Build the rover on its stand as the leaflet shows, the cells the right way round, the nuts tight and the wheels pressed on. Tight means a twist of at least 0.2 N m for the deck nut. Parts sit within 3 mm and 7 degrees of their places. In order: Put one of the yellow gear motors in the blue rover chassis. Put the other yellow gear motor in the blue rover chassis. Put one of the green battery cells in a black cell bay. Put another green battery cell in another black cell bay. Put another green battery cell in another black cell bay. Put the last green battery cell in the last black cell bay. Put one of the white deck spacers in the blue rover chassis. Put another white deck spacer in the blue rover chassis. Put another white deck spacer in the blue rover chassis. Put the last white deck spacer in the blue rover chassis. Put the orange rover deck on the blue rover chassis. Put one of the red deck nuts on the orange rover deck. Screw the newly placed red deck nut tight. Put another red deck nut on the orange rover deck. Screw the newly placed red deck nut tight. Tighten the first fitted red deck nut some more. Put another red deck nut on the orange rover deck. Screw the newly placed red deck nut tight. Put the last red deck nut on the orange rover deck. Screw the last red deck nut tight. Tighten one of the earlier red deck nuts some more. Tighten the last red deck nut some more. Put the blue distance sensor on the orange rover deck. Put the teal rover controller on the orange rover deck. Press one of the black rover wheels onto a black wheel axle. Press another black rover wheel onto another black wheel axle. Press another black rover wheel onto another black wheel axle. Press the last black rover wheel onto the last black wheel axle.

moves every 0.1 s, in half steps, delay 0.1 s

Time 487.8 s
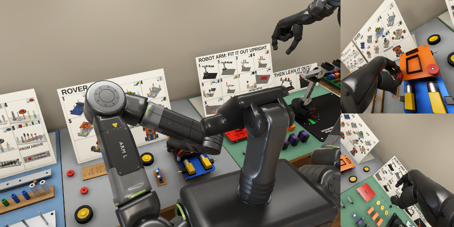C540 R595588441501600499433502574017t515524624i515569626m506544574r490540566l479540559e646598391 L507665392490599510566515426006t516461623i525437626m505445624r490459558l479460554e456591366

L497500501501534498500t500487495i497513496m501503498l500499498
L499498502502528501500t498487495i497514495m500502499r500499499
L502498501502516501500t501486495i497514496m500503499r500499499
L504498501t503487495
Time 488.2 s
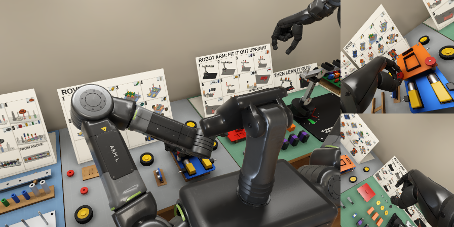C540 R595588441501600499433502574017t515524624i516569626m507544574r490540566l479540559e646599391 L506665392492599512548514414004t514461623i525436626m506447622r490458556l478458551e450591362

Lt504485495i497514496m500503499
Lt503486495
Lt504487496
Lt503490497
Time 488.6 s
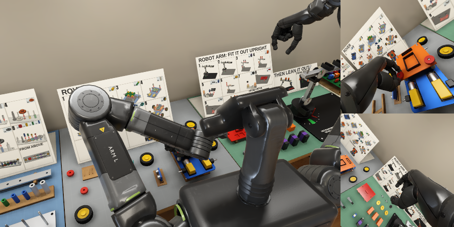C540 R595587441501600499433502574017t515524624i516569626m507544574r490540566l479540559e646599391 L506665391492599513546515413001t513458622i526435627m505450622r490457556l478458551e449591361

Lt504492498i497514496m500499501
Lt504494498i497513496
Lt504495499i497512497m501499501
Lt504496499m501499501
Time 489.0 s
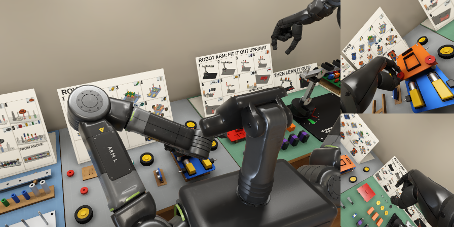C540 R595588441501600499433502574017t515524624i516569626m507544574r490540566l479540559e646599391 L506665392492599513546515413001t511458622i525436627m505449623r490457556l478458551e449591361

Lt504496499i498511497
Lt504496499m500499500
hold
hold
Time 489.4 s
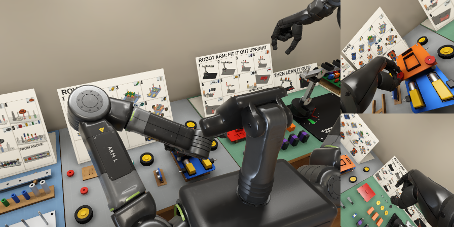C540 R595588441501600499433502574017t515524624i515569626m507544574r490540566l479540559e646599391 L506665392492599513546515413004t512460623i525436627m506448624r490457556l478458551e449591361

hold
hold
hold
hold
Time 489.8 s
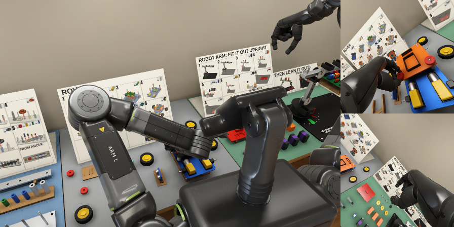C540 R595588441501600499433502574017t515524624i516569626m507544574r490540566l479540559e646599391 L506665392492599513546515413005t513461623i525436627m505447624r490457556l478458551e449591362

hold
Lt503495499
hold
hold
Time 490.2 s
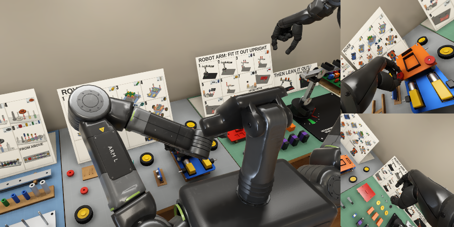C540 R595588441501600499433502574017t515524624i516569626m507544574r490540566l479540559e646599391 L506665392492599513546515413005t512461623i525436627m505447624r490457556l478458551e449591362

hold
Lr499500501
Lm501500500l500500501
hold
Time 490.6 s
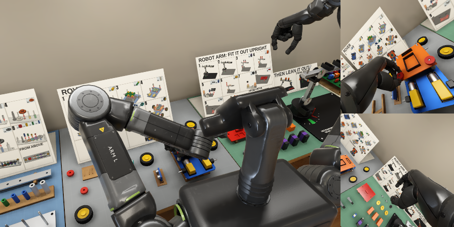C540 R595588441501600499433502574017t515524624i516569626m507544574r490540566l479540559e646599391 L506665392492599513546515413005t512461623i525436627m506446624r490457556l478458551e449591362

Lt503496499
Li498510497l501501501
Lr500500501
hold
Lt503494499
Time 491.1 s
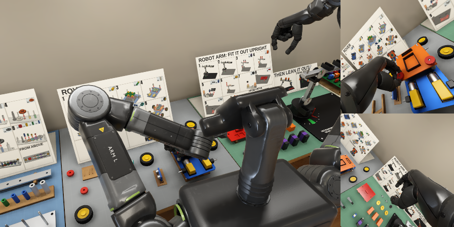C540 R595588441501600499433502574017t515524624i516569626m507544574r490540566l479540559e646599391 L506665392493599513546515413005t512461623i525436627m506446624r490457557l478459552e449591361

Li498510497m500501500r500500499l501499499
hold
hold
Lt503496499i498509498m500499500
Lt503497499l500501501
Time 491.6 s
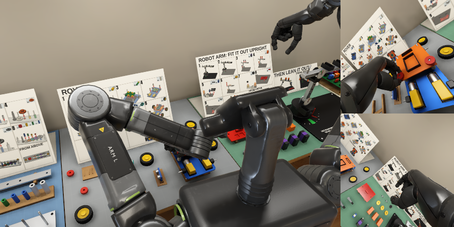C540 R595588441501600499433502574017t515524624i516569626m507544574r490540566l479540559e646599391 L506665392492599513546515413005t512461624i525437627m506446624r490458557l478458552e449591361

Lt503498500r500500502
Li499508498r500501502l501501502
Lr500501503
hold
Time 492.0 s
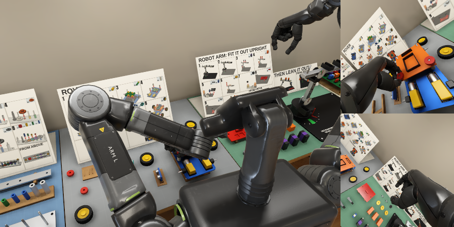C540 R595588441501600499433502574017t515524624i516569626m507544574r490540566l479540559e646599391 L506665392492599513546515413007t512462624i525436627m506445624r490458558l478459553e449591361

Lt503497499l501500501
Lt503498500m501500501r500500501l501500501
Lr500500501l501501502
Lt502497499m500501500
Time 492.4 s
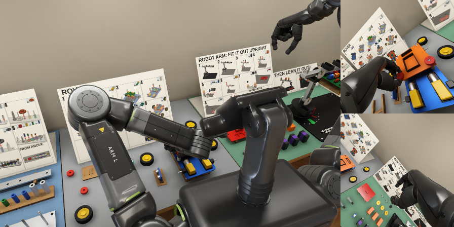C540 R595588441501600499433502574017t515524624i516569626m507544574r490540566l479540559e646599391 L506665392493599513546515413008t513463624i525436627m506445624r490459560l479460554e449591361

Lm500502499r500500501
Lt502497499m500501499
Lt502496499i498508498m501502499
Lt502492498i498509497m501503498
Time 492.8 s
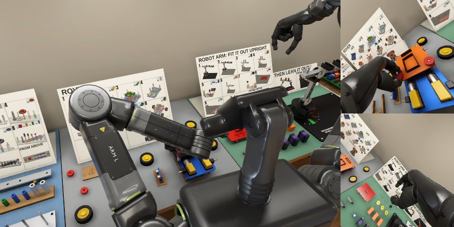C540 R595588441501600499433502574017t515524624i516569626m507544574r490540566l479540559e646599391 L507665392492599513546515412009t514464624i525437627m505444625r490459562l479461556e449591362

Lt502490498i498510497m500505498r500499497l500499498
Lt502491498i498509497m500504498r500500498
Lt501498500i498505499m500501500r500500501l501500500
Lt501502500i499501499m501498500r500501504l501501503
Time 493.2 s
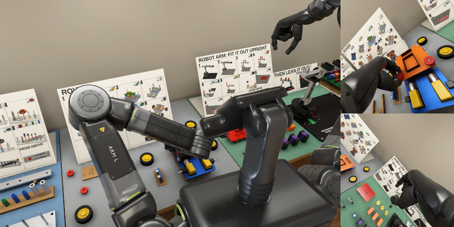C540 R595588441501600499433502574017t515524624i516570626m507544574r490540566l479540559e646599391 L506665392492599513546515412007t514463624i526437627m505444625r490459560l478460554e449591362

Lt501505500i499500499m501495500
Lt501507500i499498499m500493500l500500503
Lt501511500i499494499m500489500r500500502l500500502
Lt501512500i498489499m500485500
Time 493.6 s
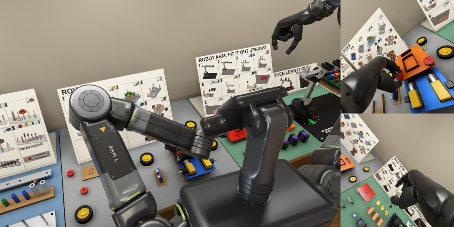C540 R595588441501600499433502574017t515524624i515569626m507544574r490540566l479540559e646599391 L507665392493599513546515412015t514467624i525436626m506439625r490460564l479461558e449592362

Li499492499m500489500
Li499496500m500495500l500500501
Lm500501500
Li500501500r500500501
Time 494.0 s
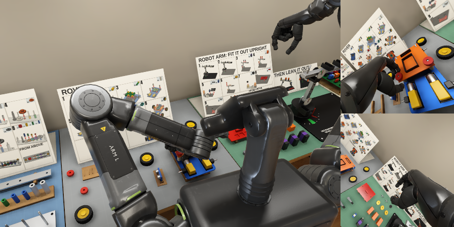C540 R595588441501600499433502574017t515524624i515569626m506544574r490540566l479540559e646599391 L507665392493599513546515412037t515479624i524426625m506426625r491459565l479461559e449591362

hold
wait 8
L499498497500496500500
L499498497500492500500
L498500499500488500500
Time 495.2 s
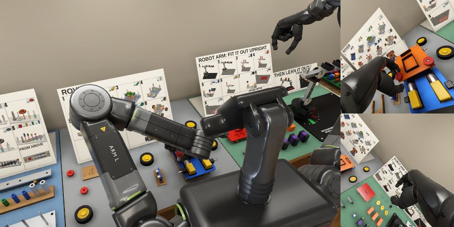C540 R595588441501600499433502574017t515524624i515569626m506544574r490540566l479540559e646599391 L507665392493599513546515413037t515479624i523427625m506428625r490459566l479461560e449591362

L497500501500484500500
L497498503500480500500
L499496504500478500500
L499498504500476500500
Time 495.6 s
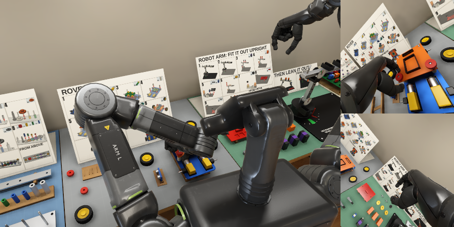C540 R595588441501600499433502574017t515524624i515569626m506544574r490540566l479540559e646599391 L507665393491599512555515418037t515479624i523427625m506428625r490459566l479461560e452591364

L500498500500478500500
L499498497500482500500
L499498497501488498500
L499500497501492498500
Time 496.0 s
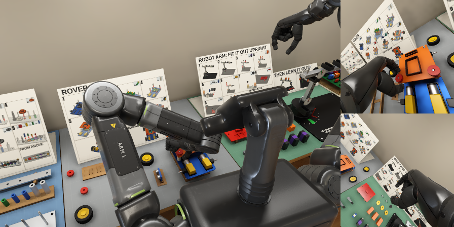C540 R595588441501600499433502574017t515524624i515569626m506544574r490540566l479540559e646599391 L506665393490599511566515427037t515479624i523427625m506428625r490459566l479461560e456592366

L499500497500496500500
hold
hold
hold
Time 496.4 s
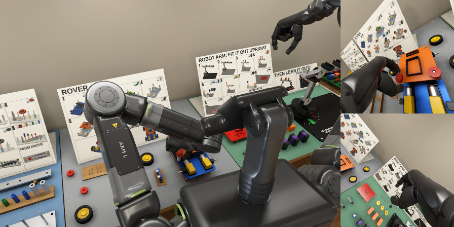C540 R595588441501600499433502574017t515524624i515569626m506544574r490540566l479540559e646599391 L506665393490599510569514429037t515479624i523427625m506428625r490459566l479461560e457592366

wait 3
Lt500497500i500503500m500503500
L500496496t500492500i500509500m500509500
L501496496t500489500i500511500m500511500
L501498496t500490500i500512500m500511500
Lt500490500i500505500m500504500e507494498
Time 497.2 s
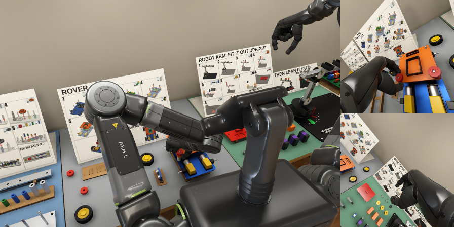C540 R595588441501600499433502574017t515524624i515569626m506544574r490540566l479540559e646599391 L507665393490599510569515429023t515473624i524435625m506435625r490459566l479461560e457592366

L501500496t500504500i500504500m500505500
Lt501495498i499506498m500504498r499500499
L505500498t502481493i497515496m500511496r499500497l500500498
L505498498t504467487i496520493m499516492l501500497
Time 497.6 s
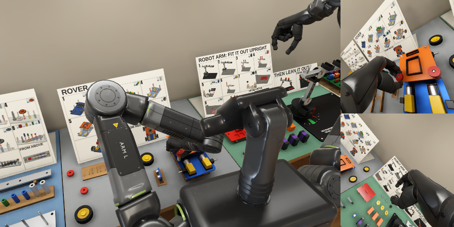C540 R595588441501600499433502574017t515524624i515569626m507544574r490540566l479540559e646599391 L507665393489599510569515429016t515470624i524438626m506440625r490460566l479461560e458591366

Lt504468486i496519492m500516492r500500497
Lt505470486i496520491m500517491r500500497l501499497
Lt505473488i497519492m500516492
L504498500501500498500t505475489i496517493m497515493r500500497l500500498
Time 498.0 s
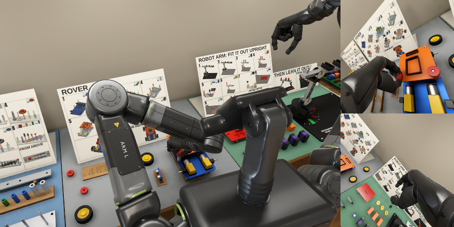C540 R595588441501600499433502574017t515524624i516569626m507544574r490540566l479540559e646599391 L507665392489599510569515429008t513464623i525440626m508442625r490460563l479461557e458591366

Lt506478491i496516494m497513494r500500497l500500498
L504498500501506498500t506482493i495514495m499511495l500500498
L502498501500514500500t505486495i496515495m501506497r500499497l500499498
L499500502502526501500t504489496m501501500l500499498
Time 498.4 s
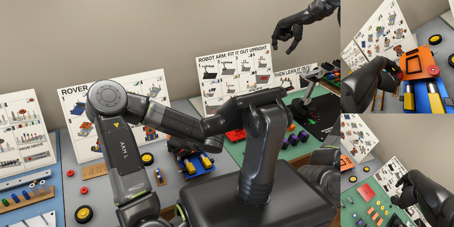C540 R595588441501600499433501574017t515524624i516569626m507544574r490540566l479540559e646599391 L508665392490599510569514429001t513460622i526437627m505451621r490460559l478460554e458591366

L499500502501532498500t503491497i496516495m501495503r500499498l500499498
L501500503501530498500t501493498i496515496m501491507r500499499
L503500503501522498500t500494498i496514496m501488507l500499499
Lt500495499i496513496m501487508r500499499
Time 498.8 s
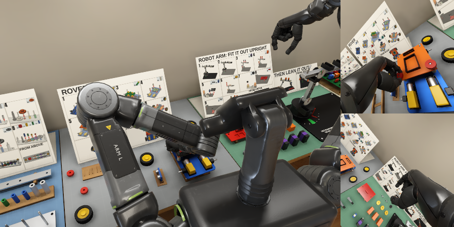C540 R595588441501600499433502574017t515524624i515569626m506544574r490540566l479540559e646599391 L507665392492599511555514418000t515461622i526436627m505458617r490458557l478459552e453591364

L504500501501506498500t499496499i497512496m501485508r500499499
Lt499498500m501484509
Lt499499500i498511497r500500501l500500501
Lt499500500r500500502l501501501
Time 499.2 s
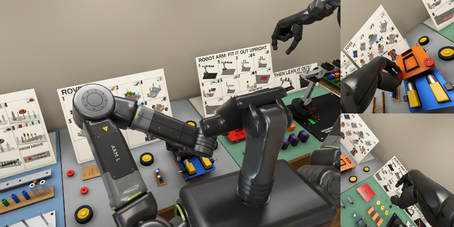C540 R595588441501600499433502574017t515524624i515569626m506544574r490540566l479540559e646599391 L507664392492599511551514415000t515461623i526436627m505458617r490457556l478458551e451591363

Lr500501503l501501502
Lt499501500i498511497m501485508l501501502
Lt500502500r500501502l500501502
Lr500501502l500501502
Lt500501500
Lt500498500i497512497m501488507r500500501
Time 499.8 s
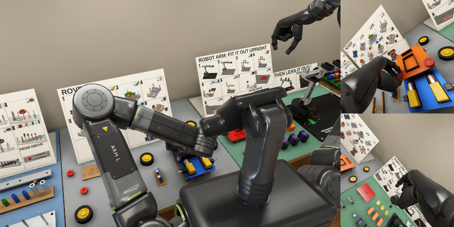C540 R595588441501600499433502574017t515524624i515569626m506544574r490540566l479540559e646599391 L507664392492599511551514415001t515463623i526436627m505458617r490459560l479460554e451591363

Lt500499500i497509497m501486507
Lt500508501i498501498m501480508r500500502l500500502
Lt499517501i499491498m501469508r500501505l500501504
Lt499519501i499489498m501471508r500501505l500501504
Li499490498m501469509
L498500510t500507500i498494499m501468510
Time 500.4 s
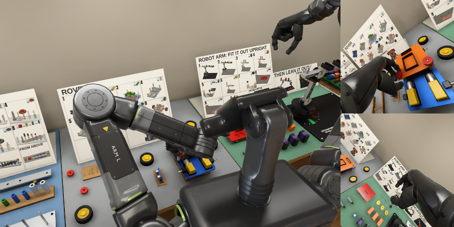C540 R595588441501600499433501574017t515524624i515569626m506544574r490540566l479540559e646599391 L508665391492599511550513415016t515473624i525430626m505453616r490460564l479461558e451591363

Li499496500m501464510
Li500500501m502460510
Li500502500m502455510
Li500503500m502450509
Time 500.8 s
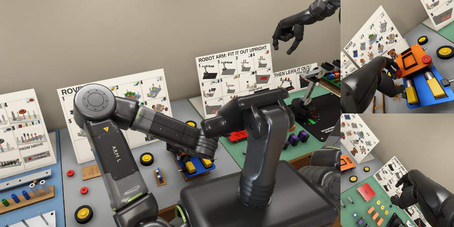C540 R595587440501600499433501574017t515524624i515569626m506544574r490540566l479540559e646599391 L508664390492599512550514415034t515483624i524421625m505447616r490460566l479461559e452591363

Li500504500m502448509
Li500505500m503447508
Li500506500m503446509
hold
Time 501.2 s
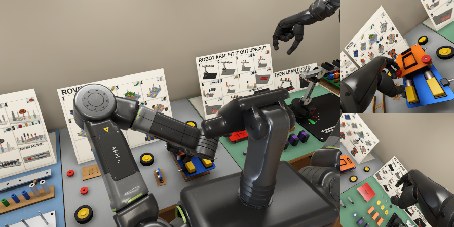C540 R595587440501600499433501574017t515524624i515569626m506544574r490540566l479540559e646599391 L508664390492599512551514415035t515483624i525421626m505445617r490460566l479461559e452591363

Li499507499
Li499508499
Li498508499
Li498509499
Lm503446508
Li499510499
Lm503446508
hold
Li498510498
Li498511498
hold
Lm503446509
Li498511498m503446509
Lm500471510
Lm500510493
Lm500510494
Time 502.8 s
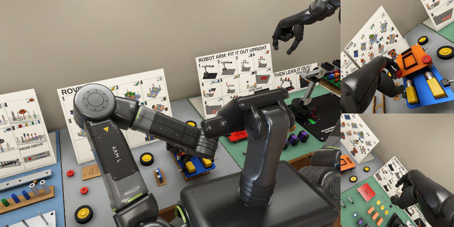C540 R595587440501600499433501574017t515524624i515569626m506544574r490540566l479540559e646599391 L508664390492599512551514415033t515483624i524422625m505447617r490460566l479461559e452591363

Li499508499
Li500499501m500501500
Li500496501m500501500
Li499503499m500504497
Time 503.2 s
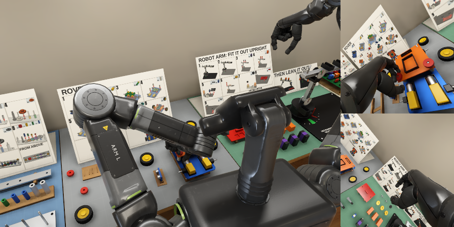C540 R595588442501600499433502574017t515524624i515569626m506544574r490540566l479540559e646599391 L508665393493599512550514415024t515483624i523431624m505457611r490460566l479461559e451592363

hold
hold
Li500502500
Li500502500
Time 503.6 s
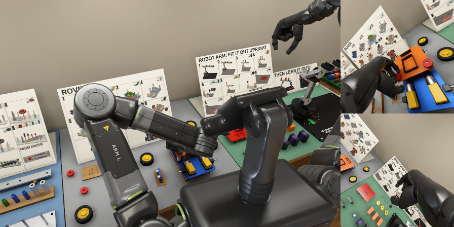C540 R595588441501600499433501574017t515524624i515569626m506544574r490540566l479540559e646599391 L508665392493599512550514415021t515483624i522432624m505461608r490460566l479461559e451592363

hold
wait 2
L496498499
hold
L497498501
